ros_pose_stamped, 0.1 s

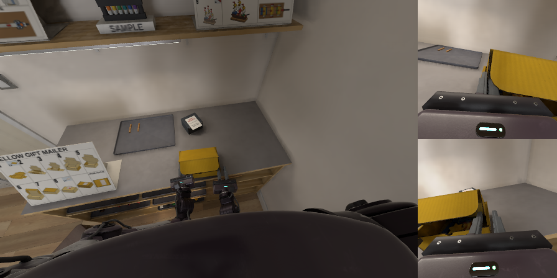R 405 -120 918, 99 -5 -15, -6 -100 -6, 22. L 462 90 903, 99 5 -10, 6 -100 8, 3. Base. Head -9 54. Camera 123 -9 1606, 57 -9 -81, -15 -99 0
right_pose: {position: {x: 0.4047, y: -0.1196, z: 0.9182}, orientation: {x: -0.757, y: 0.041, z: -0.652, w: 0.002}}
right_gripper: {position: 0.0215}
left_pose: {position: {x: 0.4619, y: 0.0895, z: 0.9035}, orientation: {x: 0.742, y: 0.048, z: 0.669, w: 0.011}}
left_gripper: {position: 0.0025}
base: {forward: 0.0000, left: 0.0000, turn_left: 0.000}
head: {pan: -0.150, tilt: 0.950}

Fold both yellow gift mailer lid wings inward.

right_pose: {position: {x: 0.4097, y: -0.1592, z: 0.9302}, orientation: {x: -0.784, y: 0.010, z: -0.621, w: -0.001}}
right_gripper: {position: 0.0284}
left_pose: {position: {x: 0.4628, y: 0.0882, z: 0.9031}, orientation: {x: 0.742, y: 0.050, z: 0.668, w: 0.011}}
left_gripper: {position: 0.0041}
base: {forward: -0.0002, left: -0.0002, turn_left: 0.000}
